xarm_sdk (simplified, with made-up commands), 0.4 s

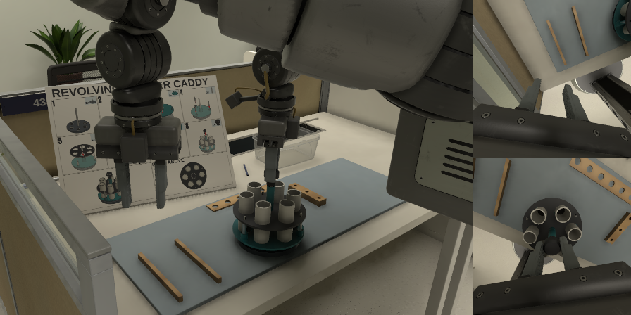R 443 -16 913, 0 0 -100, 54 -84 0, 28. L 451 270 956, 0 0 -100, -71 -71 0, 40. Base. Camera -41 581 1268, 64 -66 -39, -71 -70 3
right.set_servo_cartesian([443.1, -15.7, 912.6, 180.0, -0.1, 32.8])
right.set_gripper_position(219)
left.set_servo_cartesian([450.9, 270.3, 955.8, 179.9, -0.2, -44.9])
left.set_gripper_position(307)
base.move(0.0, 0.0, 0.0)

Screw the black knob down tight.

right.set_servo_cartesian([442.0, -15.7, 912.8, 180.0, -0.1, 33.3])
right.set_gripper_position(335)
left.set_servo_cartesian([450.6, 270.2, 955.9, 179.9, -0.2, -44.9])
